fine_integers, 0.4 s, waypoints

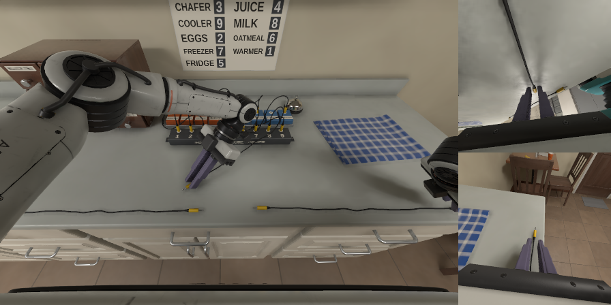R 315 -579 49, 0 -70 -71, -100 1 0, 17. L 396 111 17, -43 57 -70, -80 -60 0, 17. Base. Head 0 50. Camera 146 0 450, 64 0 -77, 0 -100 0
31541,-57892,4883,17546,-17717,7241,1671,39585,11116,1697,-23449,11679,9736,1658,0,0,0,-14,8729

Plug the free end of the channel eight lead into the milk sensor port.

31582,-57897,4938,17547,-17743,7237,1671,39578,11124,1393,-23470,11696,9716,0,-12,5,-1,-8,8723
